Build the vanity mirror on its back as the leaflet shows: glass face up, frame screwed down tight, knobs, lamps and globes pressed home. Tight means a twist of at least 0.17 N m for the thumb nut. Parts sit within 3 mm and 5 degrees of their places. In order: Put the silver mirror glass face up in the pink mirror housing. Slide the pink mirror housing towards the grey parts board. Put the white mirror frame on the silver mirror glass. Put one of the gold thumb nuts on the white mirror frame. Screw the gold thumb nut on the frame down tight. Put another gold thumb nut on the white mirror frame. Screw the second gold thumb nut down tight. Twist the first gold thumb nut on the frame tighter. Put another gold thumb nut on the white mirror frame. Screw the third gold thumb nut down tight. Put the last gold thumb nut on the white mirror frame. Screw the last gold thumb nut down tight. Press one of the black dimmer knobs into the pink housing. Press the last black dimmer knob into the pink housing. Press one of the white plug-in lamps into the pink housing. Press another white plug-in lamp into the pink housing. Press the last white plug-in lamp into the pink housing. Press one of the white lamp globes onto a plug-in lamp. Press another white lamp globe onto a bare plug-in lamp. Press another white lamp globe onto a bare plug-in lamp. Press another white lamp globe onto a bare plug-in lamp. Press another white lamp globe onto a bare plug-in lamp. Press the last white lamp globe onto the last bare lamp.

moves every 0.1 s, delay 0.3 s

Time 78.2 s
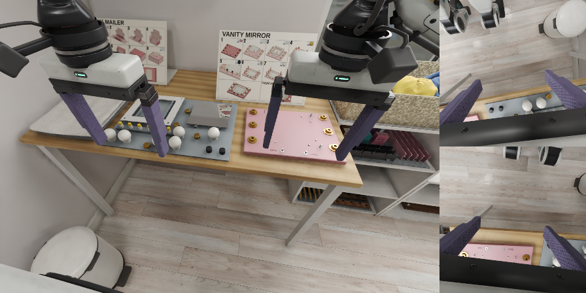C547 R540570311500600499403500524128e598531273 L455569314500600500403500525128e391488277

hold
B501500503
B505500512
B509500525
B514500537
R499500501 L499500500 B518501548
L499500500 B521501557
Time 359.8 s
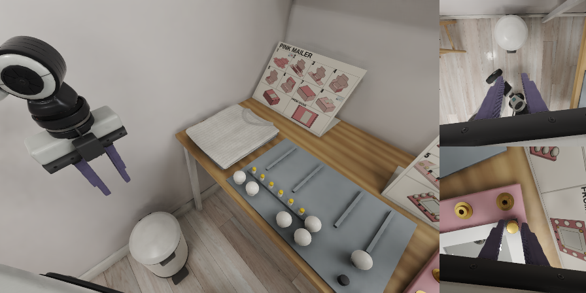C547 R663638269500600500596500527034e632549204 L440593308499600500571500571035e372532278

R500499501500446500500
R499500500500446500500
R499500500500446500500
R500500500500446500500
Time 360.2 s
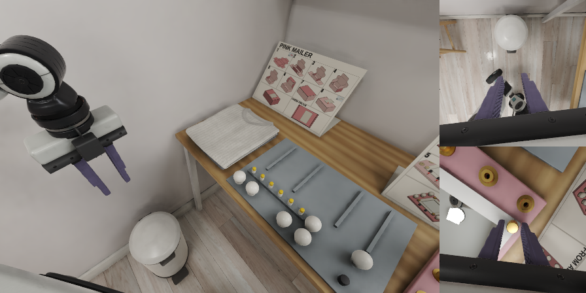C547 R663638269500600500535500594034e632548204 L440593308499600500571500571035e372532278

R500500500500446500500
R500500500499446500500
R500500500499450500500
R500500500500469500500
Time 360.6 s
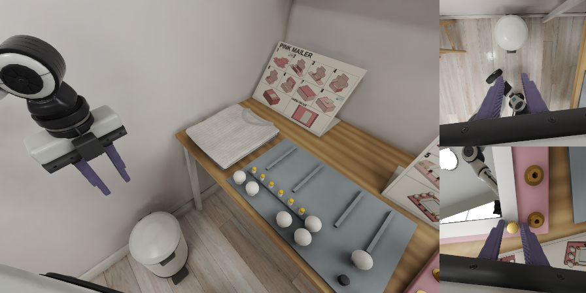C547 R663638269500600500454500589034e632548204 L440593308499600500571500571035e372532278

R500500500500489500500
hold
hold
R500500500500500500466
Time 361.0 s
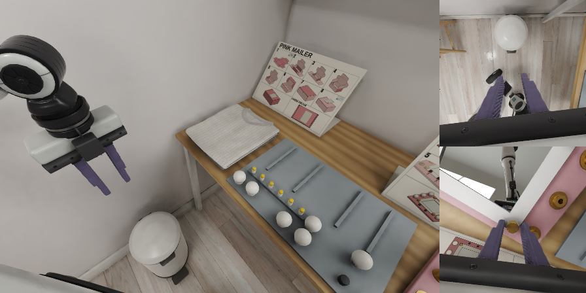C547 R663638268500600499418500557034e632548204 L440593308499600500571500571035e372532278

hold
hold
hold
hold
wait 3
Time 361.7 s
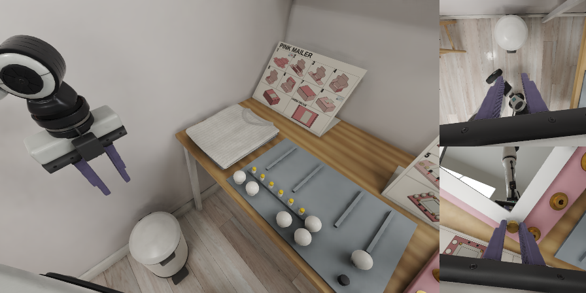C547 R663638269500600499418500557023e632548204 L440593308499600500571500571035e372532278

R500500500500524500500
R500500500500547500500
R500500500500553500500
R500500500500554500500
R500501500500554500500
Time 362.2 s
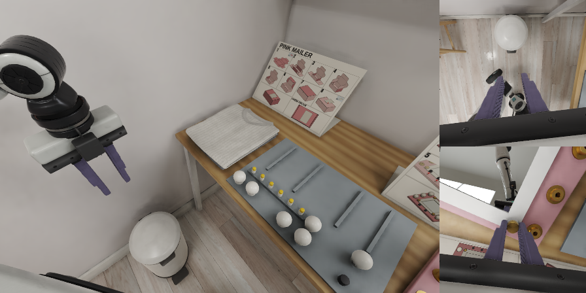C547 R663638269500600500442500582023e632548204 L440593308499600500571500571035e372532278

R500501500500554500500
R500501500500554500500
R500501501500554500500
R500501501500555500500
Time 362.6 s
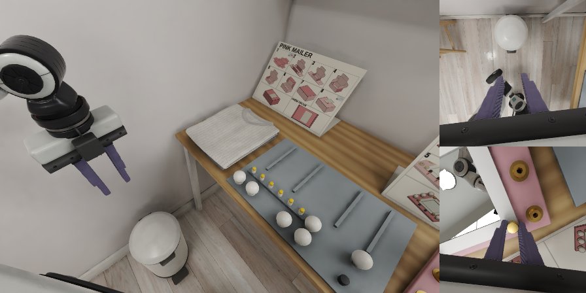C547 R663638269499600500521500598023e632548204 L440593308500600500571500571035e372532278

R500501500500555500500
R500501500500554500500
R500501501500554500500
R500501501500554500500
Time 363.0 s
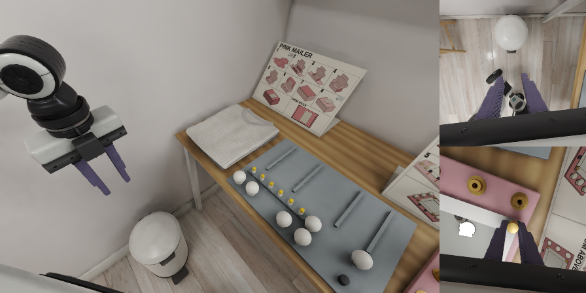C547 R663638269500600500587500550023e632549204 L440593308500600500571500571035e372532278

R501501501500554500500
R501501501500554500500
R501501500500554500500e500496500
R501501500501555500500
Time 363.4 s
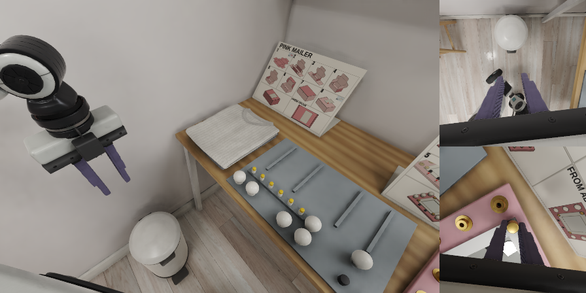C547 R663638269500600500595500470023e632549204 L440593308500600500571500571035e372532278

R501501500500555500500
R501501500500554500500
R501501500500554499500
R501501500500554499500
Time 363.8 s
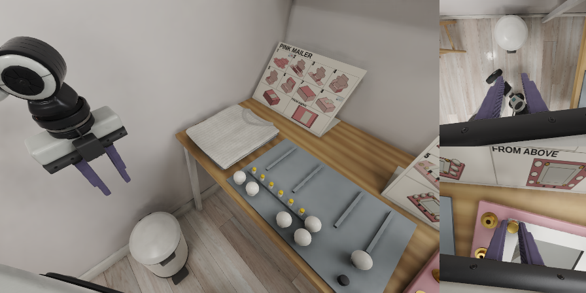C547 R663639269500600500551500414023e632548204 L440593308500600500571500571035e372532278

R501501500500555500500
R501501500500555500500
R501501500500554500500
R500501500500554500500
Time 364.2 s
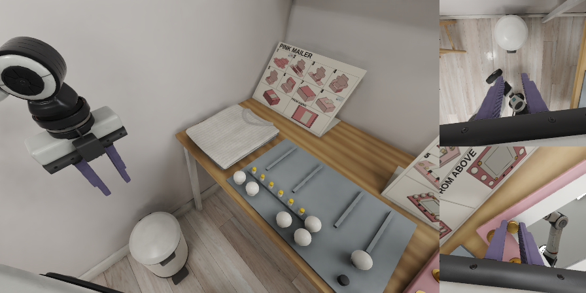C547 R663639269500600500461500408023e632549204 L440593308500600500571500571035e372532278

R500501500500554500500
R500501500500554500500
R500501500500551500500
R500501500500531500500
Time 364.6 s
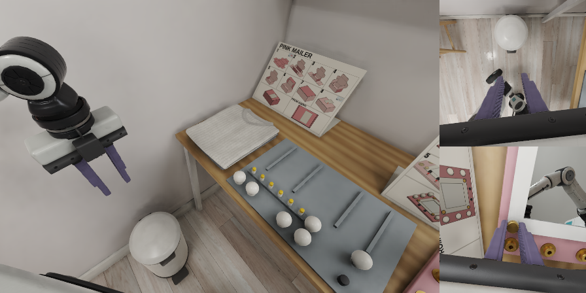C547 R663639269500600500406500467023e632549204 L440593308500600500571500571035e372532278

R500501500500510500500
hold
hold
R500501500500500500514
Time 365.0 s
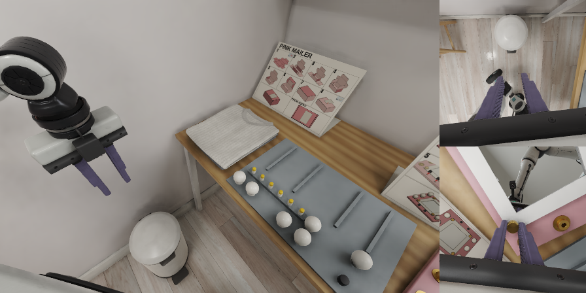C547 R663639269500600500401500515023e632549204 L440593308500600500571500571035e372532278

R500501500500500500511
hold
hold
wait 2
R500500500500488500500
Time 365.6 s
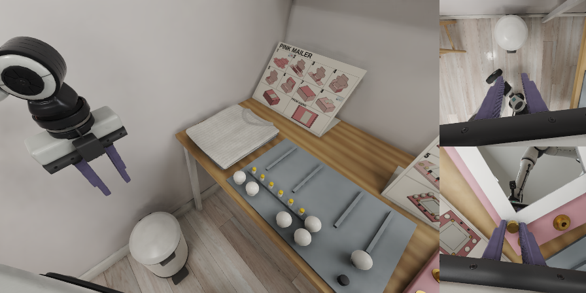C547 R663639269500600500401500515034e632549204 L440593308499600500571500571035e372532278

R500500500500466500500
R500500500500450500500
R500499500500446500500
R500499500500446500500
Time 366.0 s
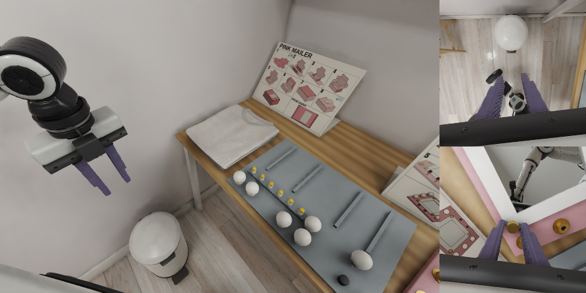C547 R663639269500600500400500501034e632549204 L440593308499600500571500571035e372532278

R501500500500446500500
R501500500500446500500
R500500500500446500500
R500500500501446499500
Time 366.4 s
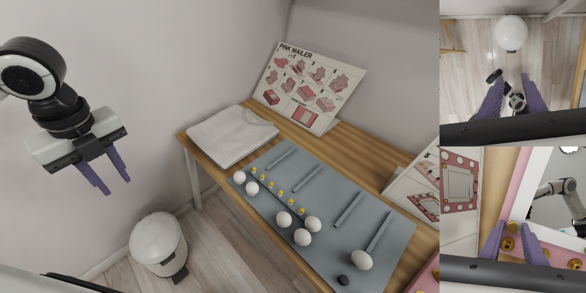C547 R663639269500600500439500420034e632549204 L440593308499600500571500571035e372532278

R500500500501445500500
R500500499500445500500
R500500500500446500500
R500500500500446500500
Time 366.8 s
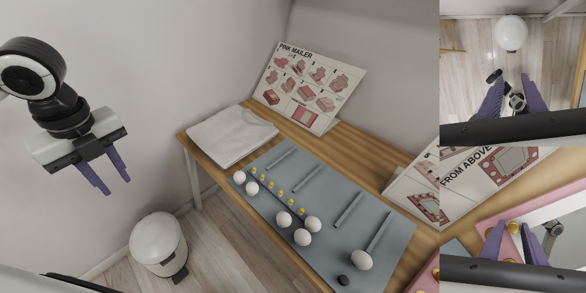C547 R663639269501600501508501400034e632549204 L440593308499600500571500571035e372532278

R500500501500446500500
R500500501500446500500
R500500500500446500500
R500500500500446500500
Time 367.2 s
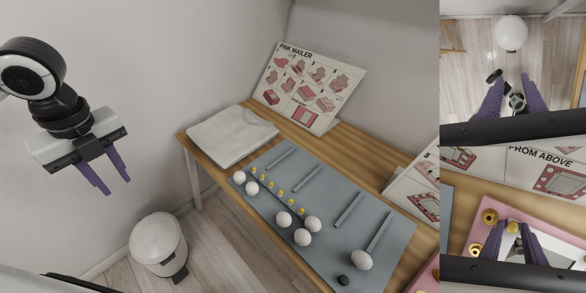C547 R663639269500600501579500439034e632549204 L440593308499600500571500571035e372532278

R500500500500446500500
R500500500500446500500
R500500500500446500500e501496500
R501500500500446500500
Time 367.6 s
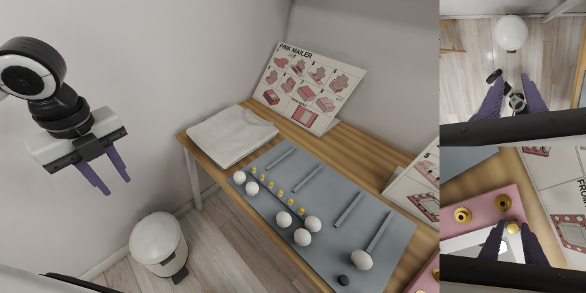C547 R663639269500600500596500527034e632549204 L440593308499600500571500571035e372532278

R500499500500446500500
R499500499500445500500
R500501500500445500500
R500500500500446500500
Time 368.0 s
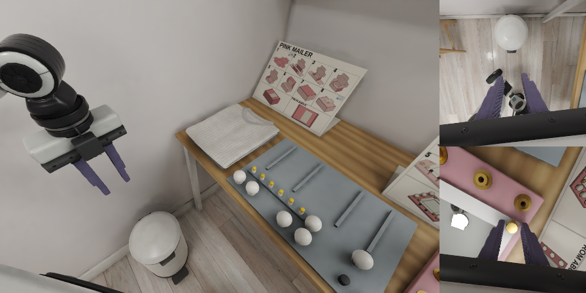C547 R663638269500600500545500589034e632548204 L440592308500600500571500571035e372532278

R500500500500446500500
R500500500500446500500
R500500500500446500500
R500500500500458500500
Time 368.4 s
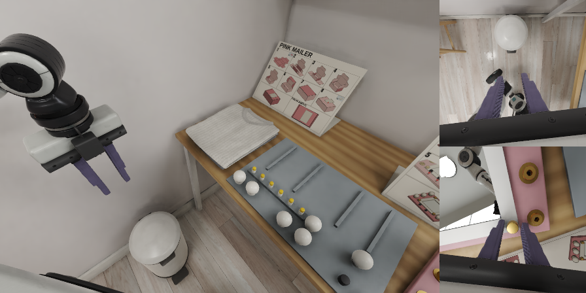C547 R663638269500600500463500593034e632548204 L440593308500600500571500571035e372532278

R500500500500480500500
hold
hold
R500500500500501500466
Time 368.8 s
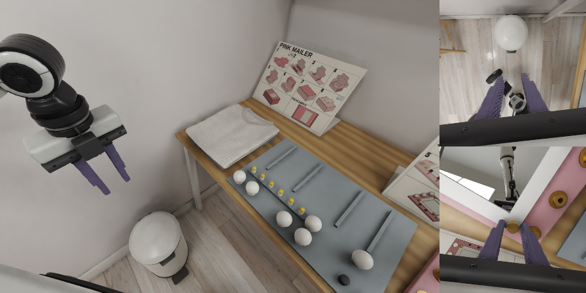C547 R663638268500600500418500557034e632548204 L440593308499600500571500571035e372532278

hold
hold
hold
hold
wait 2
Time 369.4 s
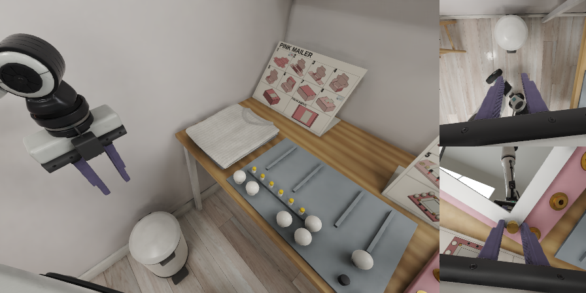C547 R663638268500600500418500557023e632548204 L440593308499600500571500571035e372532278

hold
R500500500500521500500
R500500500500542500500
R500500501500549500500
R500500501499550500500
R500500501500550500500
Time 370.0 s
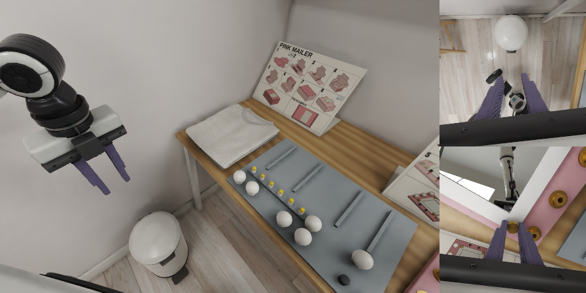C547 R663638268500600500426500568022e632548204 L440593308499600500571500571035e372532278

R500500501500550500500
R500500501500550500500
R500500501500549500500
R501499501500549500500
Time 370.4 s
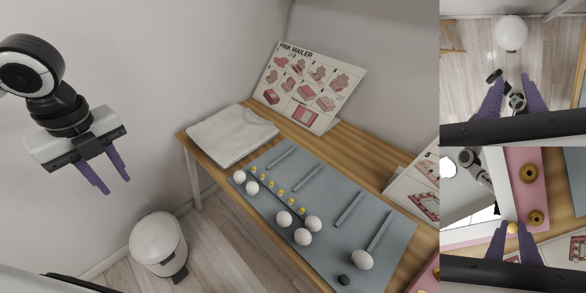C547 R663638269500600500503500600022e632548204 L440593308499600500571500571035e372532278

R501499501500550500500
R501499500500550500500
R501499500500550500500
R501500500500550500500
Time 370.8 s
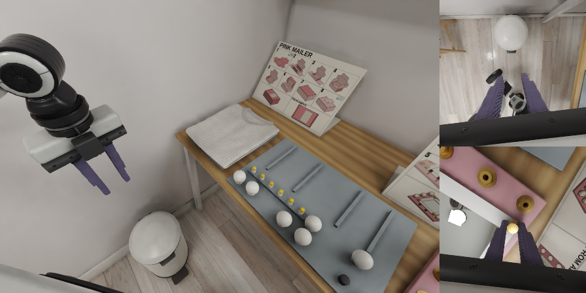C547 R663638269499600500571500571022e632548204 L440593308499600500571500571035e372532278

R501500500500550500500
R501500500500550500500e500496500
R501500500500550500500
R501500500500550500500
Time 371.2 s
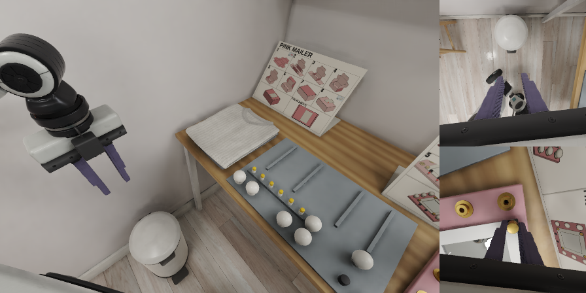C547 R663638269500600500600500502022e632549204 L440593308500600500571500571035e372532278

R500500500500550499500
R500500500500550499500
R500499500500550500500
R500499500500550500500
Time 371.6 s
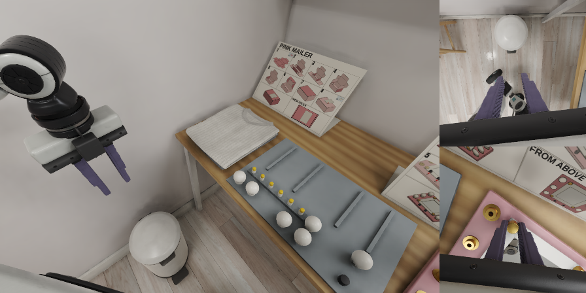C547 R663639269500600500579500439022e632548204 L440593308499600500571500571035e372532278

R500499500500550500500
R500499500500549500500
R500499500500546500500
R500499500500529500500
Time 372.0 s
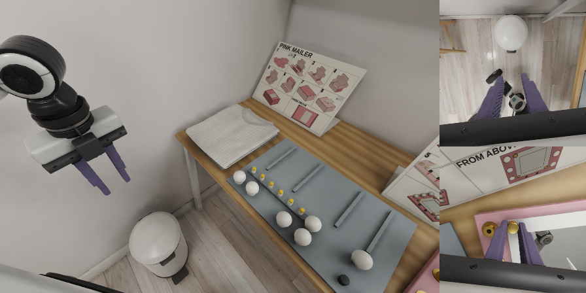C547 R663638269500600500505500400022e632548204 L440593308499600500571500571035e372532278

hold
hold
hold
hold
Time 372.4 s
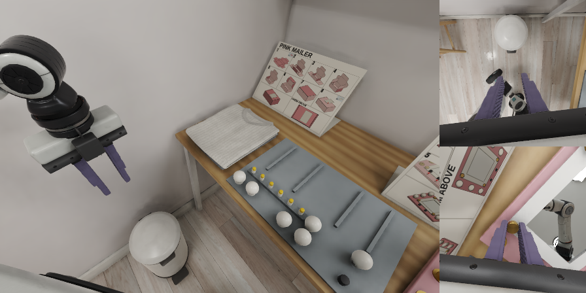C547 R663639269501600500454500411022e632548204 L440593308499600500571500571035e372532278

hold
R500498500
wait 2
R500498500500517500500
R500498500500532500500
R500498500500523500500
R500498500500508500500
hold
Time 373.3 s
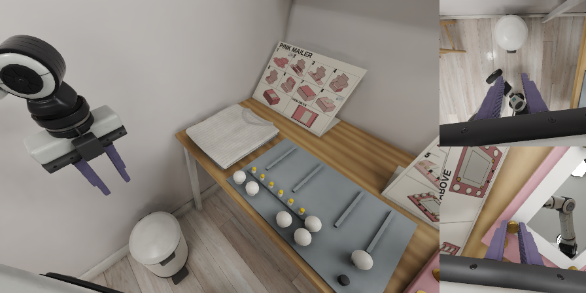C547 R663639269501600500445500417022e632548204 L440593308499600500571500571035e372532278

hold
R500498500500518500500
R500498500500532500500
R500498500500523500500
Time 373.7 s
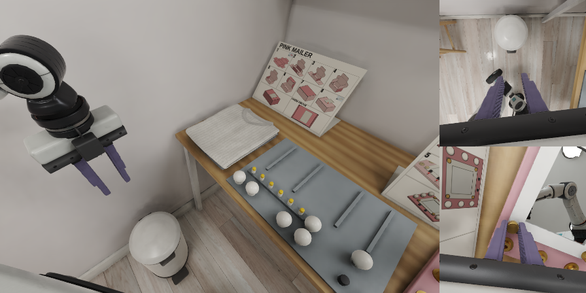C547 R663639269501600500429500429022e632548204 L440593308499600500571500571035e371532278

hold
hold
R500498500500502500514
hold
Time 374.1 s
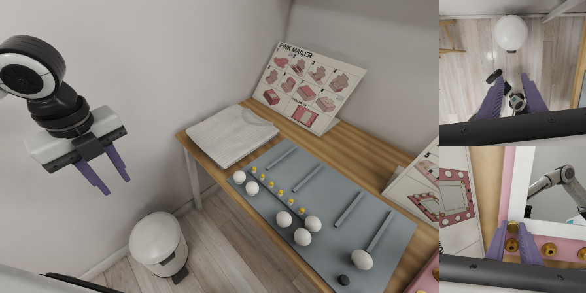C547 R663639269500600500412500453022e632549204 L440593308499600500571500571035e371532278

R500498500500501500500
hold
hold
hold
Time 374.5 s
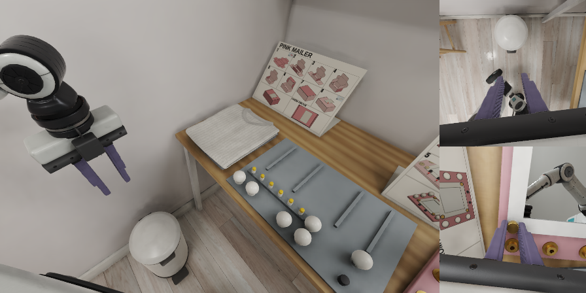C547 R663639269500600500411500454022e632549204 L440593308499600500571500571035e371532278

hold
hold
R500500500
R499495500
R498489500
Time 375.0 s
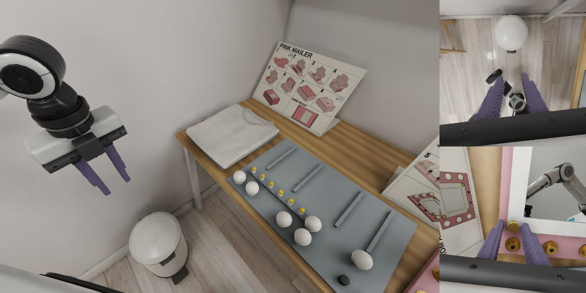C547 R663638269500600500411500454036e632548204 L440593308500600500571500571035e372532278

R496483499500499500500
R493481499500497500500
R487486498500491500500
R481493497500485500500
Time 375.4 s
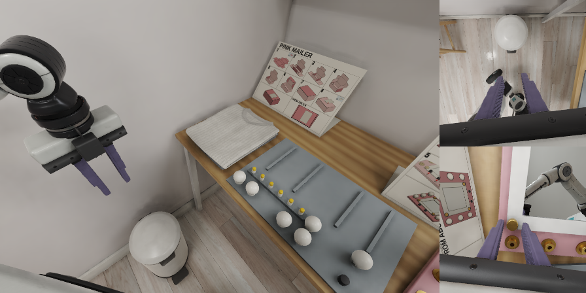C547 R663635269500600500411500454036e632547203 L440593308499600500571500571035e372532278

R477498496500482500500
R475500496500482501500
R474501496499482501500
R474500496500482500500
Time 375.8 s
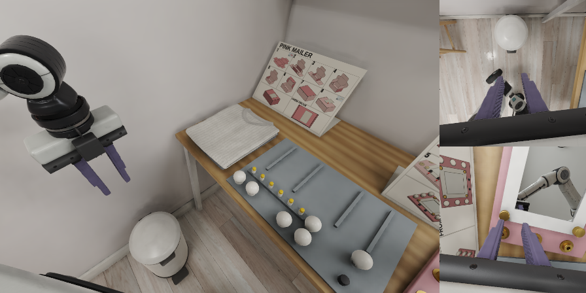C547 R655629268501600500422501437036e632542198 L440593308499600500571500571035e372532278

R474499496500482500500
R474499496500483501500
R475500496500483501500
R475501496500482500500
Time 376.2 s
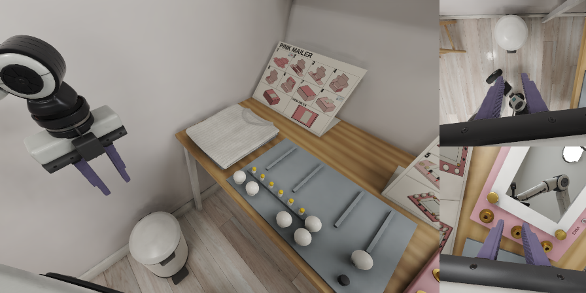C547 R645629266501600500440501420036e632539196 L440593308499600500571500571035e372532278

R474501496500482500500
R474500496500483501500
R474500497500483501500
R473501497499482500500
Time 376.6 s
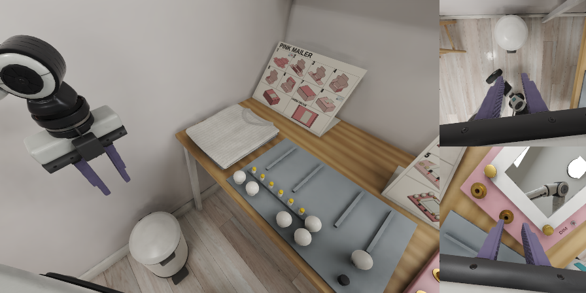C547 R633629265501600500464501407036e632537194 L440593308499600500571500571035e372532278

R473501496499482500500
R474500496500482500500
R474499496500482501500
R474500496500483501500
